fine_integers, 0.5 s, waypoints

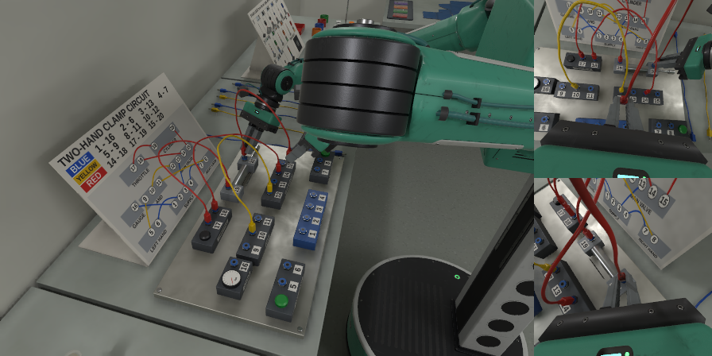R 677 9 79, 28 50 -82, 87 -49 0, 12. L 515 139 184, 59 -5 -81, -8 -100 0, 12. Base. Camera 373 800 684, 23 -73 -65, -96 -29 -1
67738,915,7927,-23607,-13738,-7469,1187,51459,13934,18403,29575,-1176,9658,1187,0,0,0

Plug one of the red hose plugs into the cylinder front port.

67723,912,7346,-23685,-13641,-7482,0,51454,13944,18398,29576,-1176,9659,0,1,-1,1
